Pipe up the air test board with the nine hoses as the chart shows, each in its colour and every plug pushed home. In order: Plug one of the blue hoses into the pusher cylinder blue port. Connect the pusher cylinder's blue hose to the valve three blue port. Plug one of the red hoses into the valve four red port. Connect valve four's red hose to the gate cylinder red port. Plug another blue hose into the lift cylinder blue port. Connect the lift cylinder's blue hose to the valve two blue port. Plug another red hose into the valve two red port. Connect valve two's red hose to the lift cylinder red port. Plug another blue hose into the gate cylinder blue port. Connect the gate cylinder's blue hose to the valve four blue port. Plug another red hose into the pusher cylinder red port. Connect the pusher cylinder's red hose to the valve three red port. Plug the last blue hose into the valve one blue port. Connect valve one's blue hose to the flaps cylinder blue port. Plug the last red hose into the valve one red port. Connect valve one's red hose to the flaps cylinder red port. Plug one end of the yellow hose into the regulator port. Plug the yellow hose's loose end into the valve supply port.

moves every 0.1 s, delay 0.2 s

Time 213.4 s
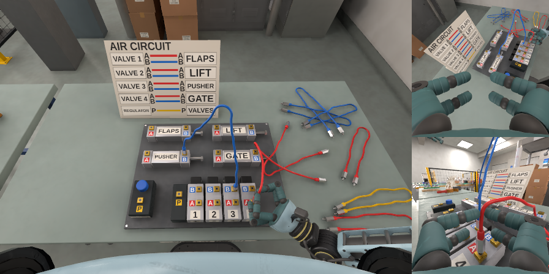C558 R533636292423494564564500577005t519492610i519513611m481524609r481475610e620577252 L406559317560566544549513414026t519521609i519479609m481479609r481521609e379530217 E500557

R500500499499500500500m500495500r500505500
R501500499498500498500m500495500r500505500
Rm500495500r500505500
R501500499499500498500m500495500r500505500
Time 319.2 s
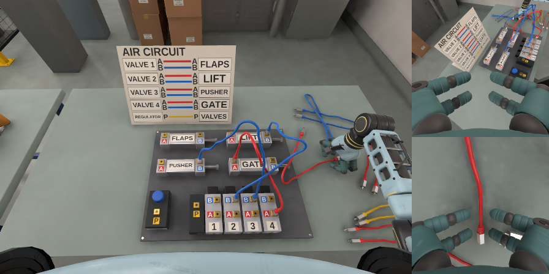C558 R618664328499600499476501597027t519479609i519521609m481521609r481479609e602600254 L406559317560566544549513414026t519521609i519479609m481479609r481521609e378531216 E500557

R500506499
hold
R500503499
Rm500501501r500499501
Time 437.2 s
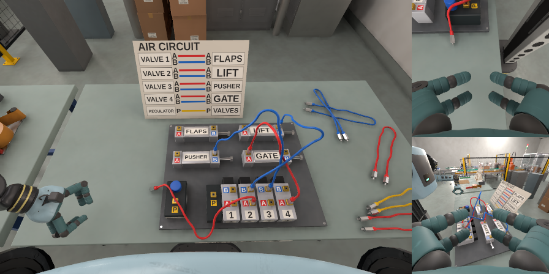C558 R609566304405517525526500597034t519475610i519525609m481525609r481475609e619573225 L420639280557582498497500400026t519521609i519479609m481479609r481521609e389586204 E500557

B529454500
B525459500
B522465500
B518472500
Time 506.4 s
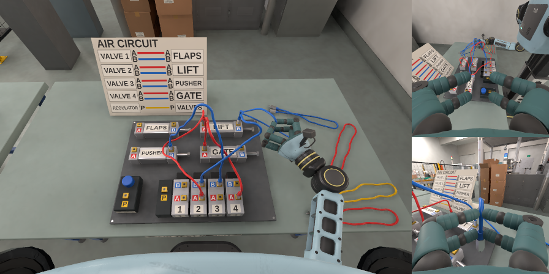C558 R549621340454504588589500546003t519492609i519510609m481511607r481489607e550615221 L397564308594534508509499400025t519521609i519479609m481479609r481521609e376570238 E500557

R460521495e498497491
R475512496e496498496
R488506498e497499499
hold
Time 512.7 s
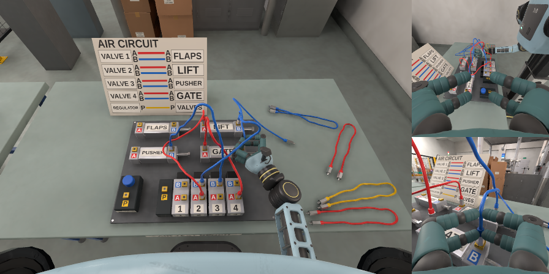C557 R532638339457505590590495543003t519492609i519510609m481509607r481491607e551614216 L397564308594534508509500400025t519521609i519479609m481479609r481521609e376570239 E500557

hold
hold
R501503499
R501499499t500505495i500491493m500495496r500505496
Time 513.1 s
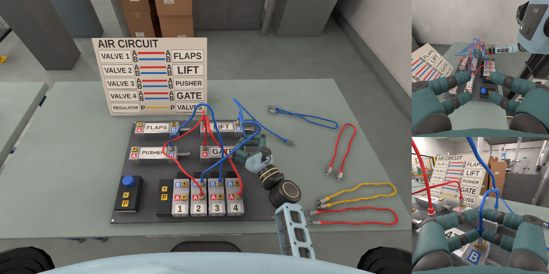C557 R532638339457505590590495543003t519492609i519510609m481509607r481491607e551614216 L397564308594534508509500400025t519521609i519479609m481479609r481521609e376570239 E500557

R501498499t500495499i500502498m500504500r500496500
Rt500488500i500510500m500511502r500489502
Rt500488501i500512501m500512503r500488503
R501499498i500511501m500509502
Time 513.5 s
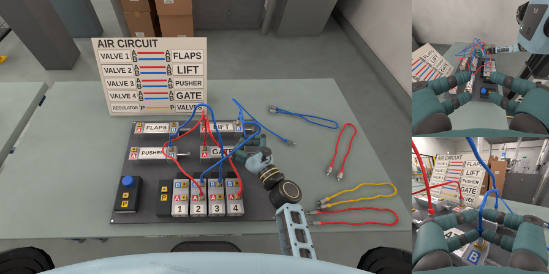C558 R532637338457506590590495543006t519489608i519511608m481511607r481489607e551614215 L397563308594534508509499400025t519521609i519479609m481479609r481521609e376570238 E500557

R504499493t500497500i500504500
R507498487i500501500r500498500
R509498483
R512496481500499500500
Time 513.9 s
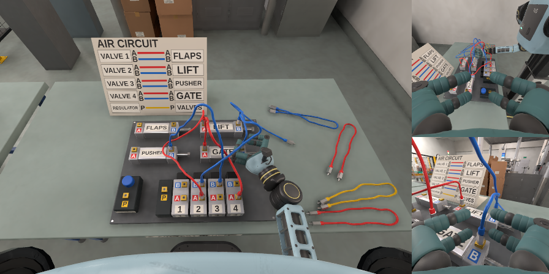C558 R532637337457506590590495543027t519479609i519522609m481521609r481479609e551613214 L397563308594534508509499400025t519521609i519479609m481479609r481521609e376570238 E500557

R519492477498493498500
R528487475496485495500
R535482480492478491500
R539478489489474488500
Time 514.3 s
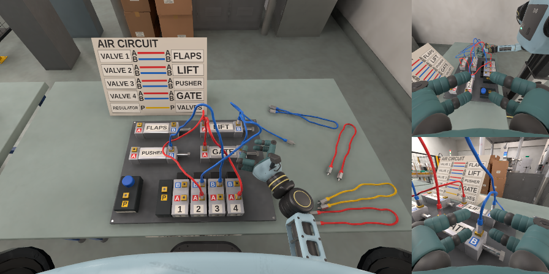C558 R537635330454508588588494547027t519479609i519522609m481521609r481479609e554611209 L397564308594534508509499400025t519521609i519479609m481479609r481521609e376570238 E500557

R542477501484473483500
R545477512480475478500
R548479522477480473500
R549482529475485470500
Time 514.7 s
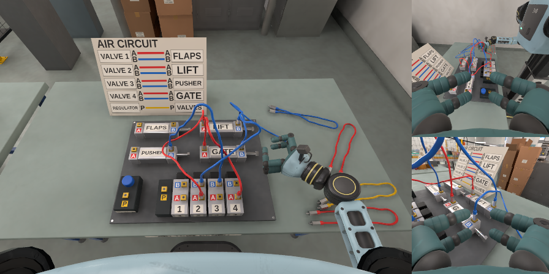C558 R549629326432528568569491572027t519479609i519521609m481522609r481478609e580609210 L397563308594534508509499400025t519521609i519479609m481479609r481521609e375570238 E500557

R548488533476490469500
R545495535479495469500
R538504535482499472500
R531513533484501474500
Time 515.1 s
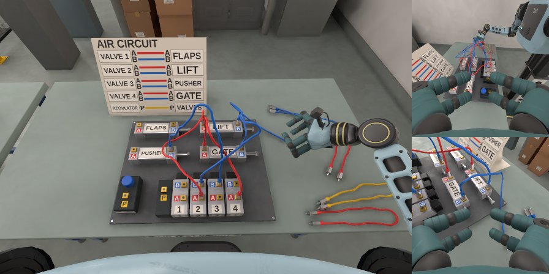C558 R564624335438566542551494586027t519479609i519521609m481522609r481478609e606599233 L397563308594534508509499400025t519521609i519479609m481479609r481521609e375570238 E500557

R522525529484501476500
R514534525484500476500
R508542520483498476500
R504545515484497476500
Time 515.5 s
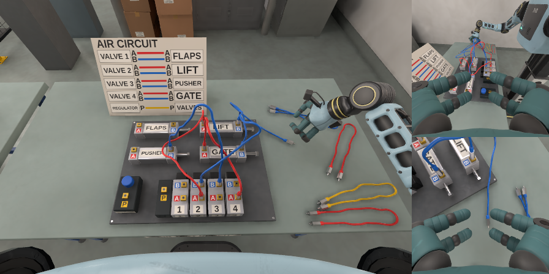C558 R576631346461589525550497587027t519479609i519521609m481522609r481478609e610591255 L397563308594534508509499400025t519521609i519479609m481479609r481521609e375570238 E500557

R501543509488497481500
R500537505494498487500
R499525501
hold
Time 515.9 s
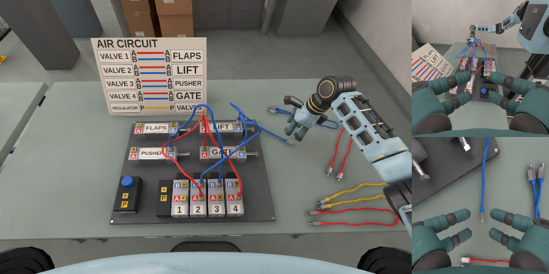C558 R578646351484599507547502588027t519479609i519521609m481522609r481478609e602591270 L397564308594534508509499400025t519521609i519479609m481479609r481521609e376570237 E500557

hold
R499502499500500500500
hold
hold
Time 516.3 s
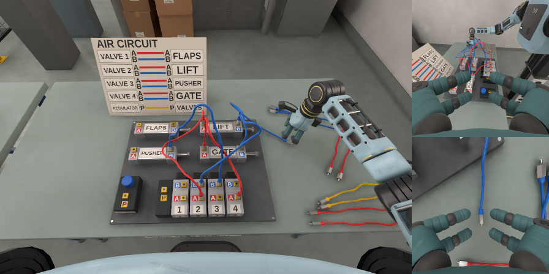C558 R578650351488599506547500588027t519479609i519521609m481522609r481478609e599592273 L397563308594534508509499400025t519521609i519479609m481479609r481521609e376570237 E500557

hold
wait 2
R498508500500499499500
R495516502500498498500
R493522503499498497500
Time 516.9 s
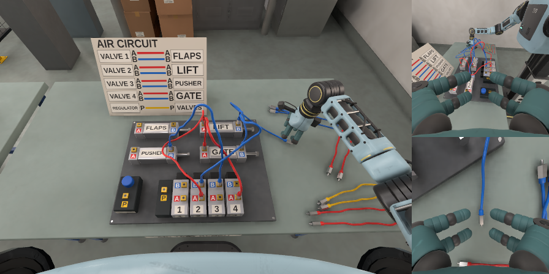C558 R578651351488599505547501588027t519479609i519521609m481522609r481478609e599592273 L397563308594534508509499400025t519521609i519479609m481479609r481521609e376570237 E500557

R494523504499498497500
R495522503
R497520501
R499517499
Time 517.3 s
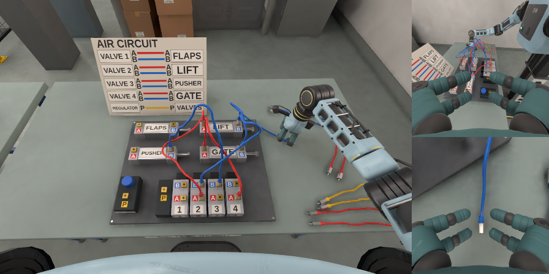C558 R576657352491600504545501589027t519479609i519521609m481522609r481478609e595593275 L397563308594534508509499400025t519521609i519479609m481479609r481521609e376570237 E500557

R500514499
R500510499
R500507499
R500506499
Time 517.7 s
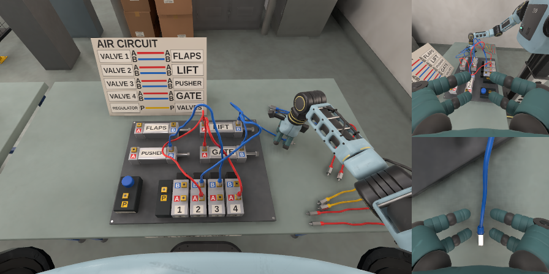C558 R575664353492600504544500590027t519479609i519521609m481522609r481478609e592595276 L397563308594534508509499400025t519521609i519479609m481479609r481521609e376570237 E500557

R500505500
hold
Rm500500501r500500501
hold
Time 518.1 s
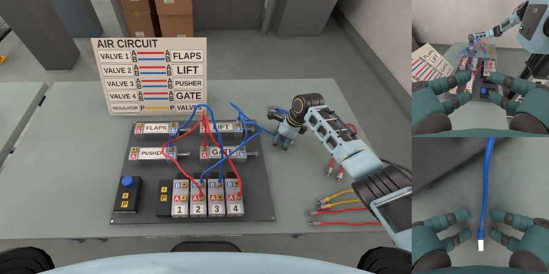C558 R575666353492600504544500590027t519479609i519521609m481521609r481479609e591595277 L397564308594534508509499400025t519521609i519479609m481479609r481521609e376570238 E500557

R501503499
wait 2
R501504499t500505500i500495500m500496501r500504501
R501505499
Rt500505500i500495500m500496501r500504501
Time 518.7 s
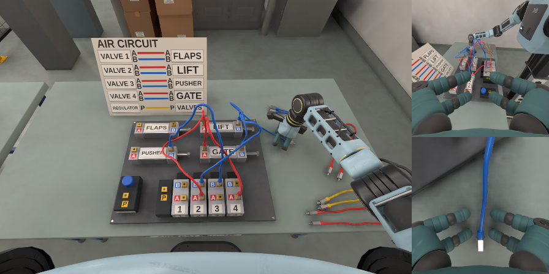C558 R575666353492600504544500590027t519479609i519521609m481521608r481479608e591595277 L397564308594534508509499400025t519521609i519479609m481479609r481521609e376570238 E500557

Rt500505500i500495500m500496501r500504501
R501504498t500505500i500495500m500496501r500504501
Rt500505500i500495500
Rt500505500i500495500m500497502r500503502
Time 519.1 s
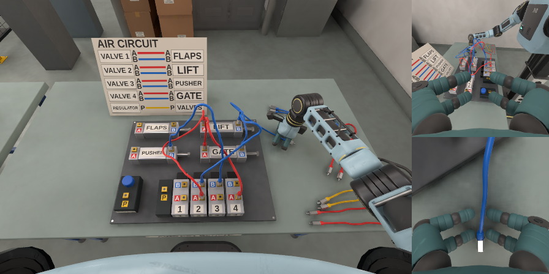C558 R575666354492600504544500590013t519486609i519515609m481515607r481485607e591595277 L397564308594534508509499400025t519521609i519479609m481479609r481521609e376570238 E500557

Rt500505500i500495500m500497502r500501502
Rt500505500i500495500m500502502r500498502
Rt500505500i500495500
Rt500503498i500496497m500498500r500502500
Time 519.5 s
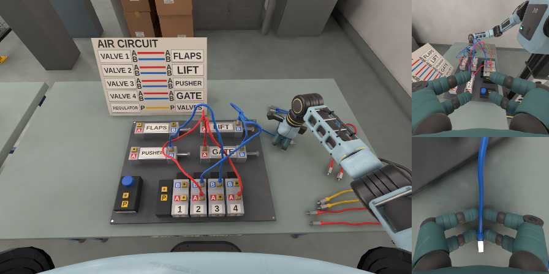C558 R575666353492600504544500590004t519491610i519511610m481512608r481487608e591595277 L397564308594534508509499400025t519521609i519479609m481479609r481521609e376570238 E500557

Rt500506495i500490493m500492497r500508497
R502504499500500500500t500509491i500485488m500487492r500512492
Rt500510491i500484487m500487492r500512492
R501503498m500488492
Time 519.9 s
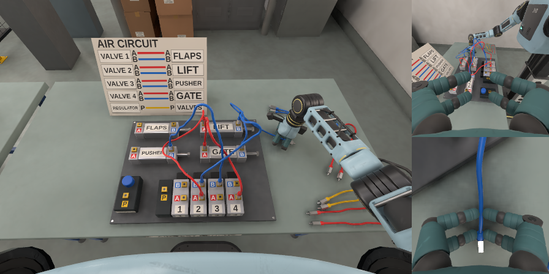C558 R575666353492600504544500590003t519492610i519510610m481511607r481488607e591595277 L397564308594534508509499400025t519521609i519479609m481479609r481521609e376570238 E500557

Ri500485488
hold
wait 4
R501497499
R501491499
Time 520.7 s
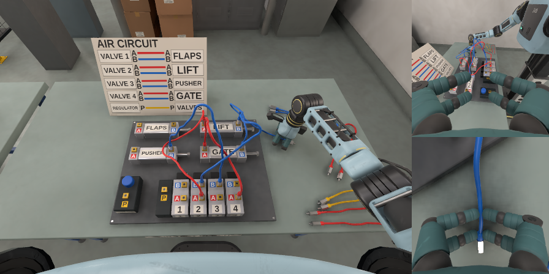C558 R575666353493600504544500590002t519492609i519510609m481510607r481489607e591595277 L397564308594534508509499400025t519521609i519479609m481479609r481521609e376570238 E500557

R500482498
R500477496
R501481496
hold
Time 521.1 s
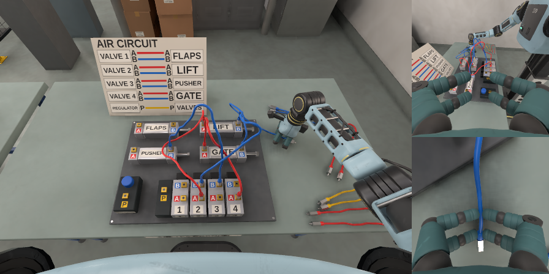C558 R575663353492600504544500590002t519492609i519510609m481510607r481489607e592595276 L397563308594534508509499400025t519521609i519479609m481479609r481521609e376570237 E500557

hold
hold
hold
hold
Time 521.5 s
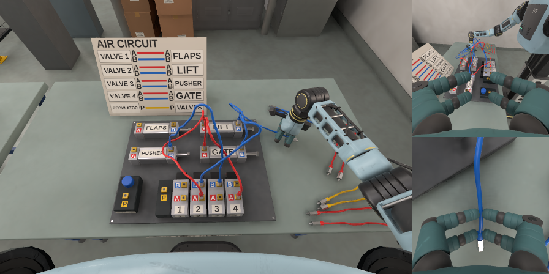C558 R575659352492600504544500590002t519492609i519510609m481510608r481489607e594594275 L397563308594534508509499400025t519521609i519479609m481479609r481521609e376570237 E500557

R501483495500497507500
R502466490499493515500
R502451484499490522500
R502444479499487527500
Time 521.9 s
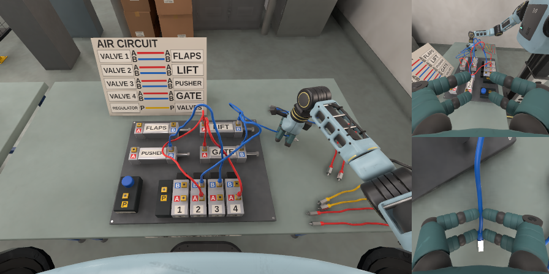C558 R575656352488599504543501590002t519492609i519510609m481510608r481489607e594594275 L397563308594534508509499400025t519521609i519479609m481479609r481521609e376570237 E500557

R499440474500486529500
R496441470500485529500
R491445465499483529500
R486451460499482530500
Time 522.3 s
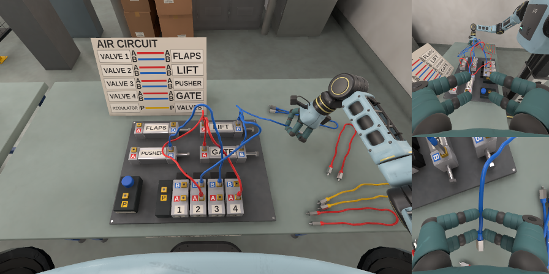C558 R574637345459591501527512596002t519492609i519510609m481510608r481489607e602591269 L397563308594534508509499400025t519521609i519479609m481479609r481521609e375570237 E500557

R478462455498480532500e508503482
R471473451497479533500e507503481
R464486450496480534500e500509482
R459498452496481534500e491518483
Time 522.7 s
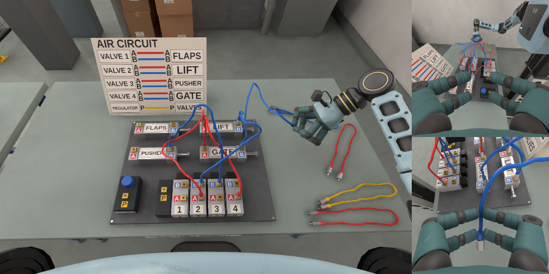C558 R567621331432572489502516599002t519492609i519510609m481510608r481489607e607591262 L397563308594534508509499400025t519521609i519479609m481479609r481521609e376570238 E500557

R454508457497484535500
R452516463499486535500e477527489
R450522468500489534500e474525492
R450526471500491532500e470525494
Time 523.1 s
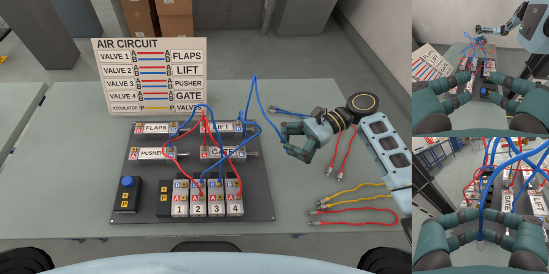C558 R552620316413541471474514596002t519492609i519510609m481510608r481489607e606596256 L397563308594534508509499400025t519521609i519479609m481479609r481521609e375570238 E500557

R449526472500494524500
R448523473500497516500
R453515476501499508500
R461508481
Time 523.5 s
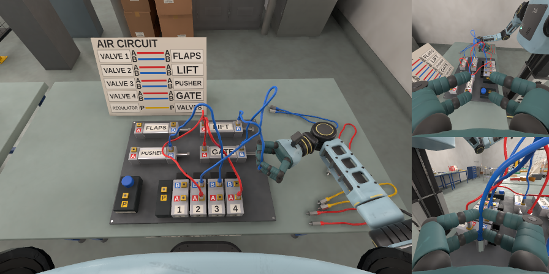C558 R534628306408509462462502592002t519492609i519510609m481510608r481489607e596605253 L397563308594534508509499400025t519521609i519479609m481479609r481521609e376570238 E500557

R476503488
R489501494
hold
hold
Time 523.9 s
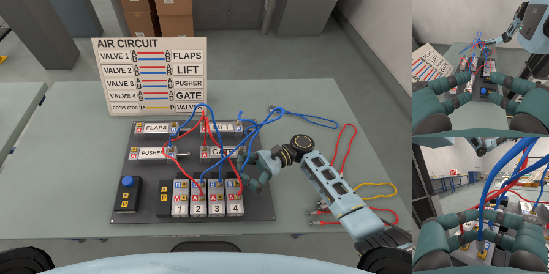C558 R522631300408505461461500592002t519492609i519510609m481510608r481489607e590609249 L397563308594534508509499400025t519521609i519479609m481479609r481521609e376570238 E500557

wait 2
R500502499
R499505499
R498507500501500501500
R498507500
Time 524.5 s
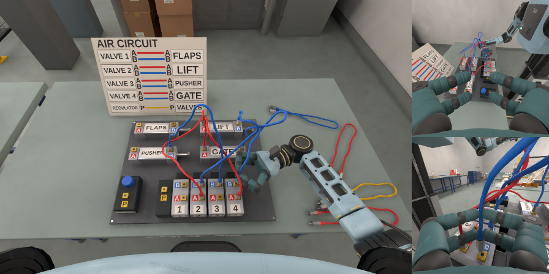C558 R521631300408505462462500592002t519492609i519510609m481510608r481489607e590610249 L397563308594534508509499400025t519521609i519479609m481479609r481521609e376570238 E500557

R499506500
R500505499501500500500
R501505499
R501505499
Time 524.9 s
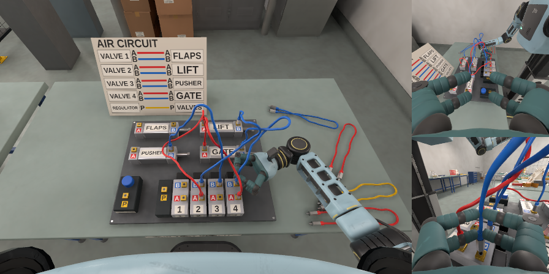C558 R520633300408505462462499592002t519492609i519510609m481510608r481489607e588610250 L397563308594534508509499400025t519521609i519479609m481479609r481521609e376570238 E500557

hold
hold
hold
hold
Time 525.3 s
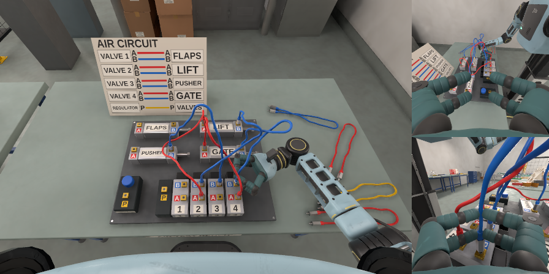C558 R520635300408505462462498592002t519492609i519510609m481510608r481489607e588610250 L397563308594534508509499400025t519521609i519479609m481479609r481521609e376570238 E500557

R503503500
R504505500
R505506500
R505507501
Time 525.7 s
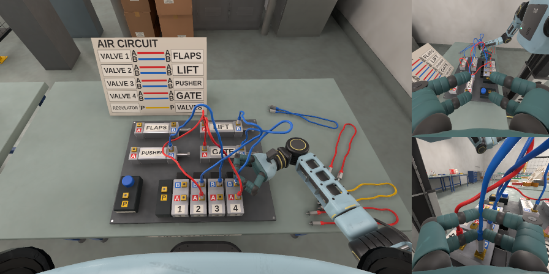C558 R520635301408505462462498592002t519492609i519510609m481510608r481489607e588610250 L397563308594534508509499400025t519521609i519479609m481479609r481521609e376570238 E500557

R504508500
R503509500
R502509499
R502510499
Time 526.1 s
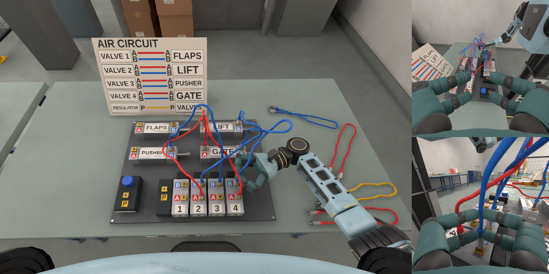C558 R522636301408506462462498592002t519492609i519510609m481508607r481490606e588610251 L397563308594534508509499400025t519521609i519479609m481479609r481521609e376570238 E500557

R502510499
R502510499
hold
hold
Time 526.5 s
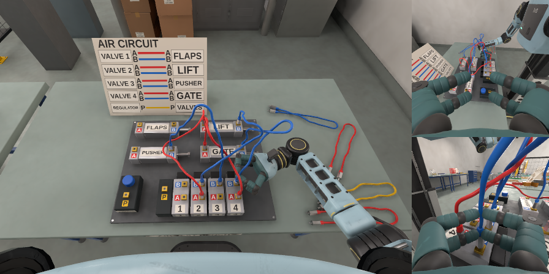C557 R522637302408506462461497592002t519492609i519510609m481508607r481490607e588610252 L397564308594534508509500400025t519521609i519479609m481479609r481521609e376570239 E500557

R503507500
R504505500
R504504501
R505504501
R505504501
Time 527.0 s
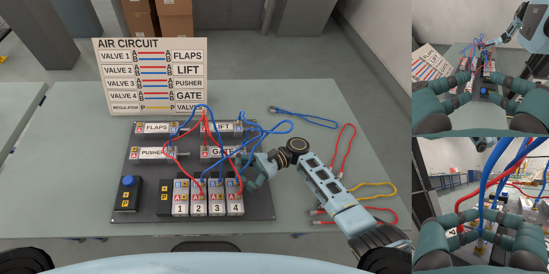C557 R522636302408506462461498592002t519492609i519510609m481508607r481490607e588610252 L397563308594534508509499400025t519521609i519479609m481479609r481521609e376570239 E500557

hold
R503504500
hold
hold
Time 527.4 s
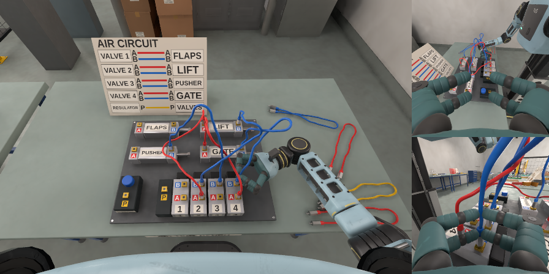C558 R522636302408506462461498592002t519492609i519510609m481508607r481490607e588610252 L397563308594534508509499400025t519521609i519479609m481479609r481521609e376570238 E500557

R503504500
R503505500
R503506501
R502508500
R502507500
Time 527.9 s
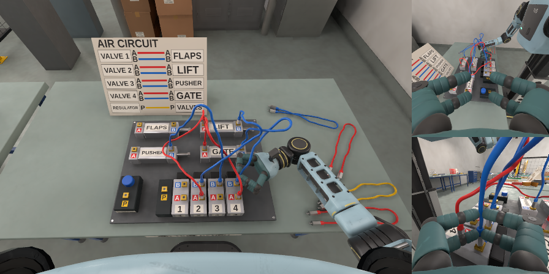C558 R523636302408505462461498592002t519492609i519510609m481508607r481490607e588610252 L397563308594534508509499400025t519521609i519479609m481479609r481521609e376570238 E500557

Rr500511492
R502506499
hold
hold
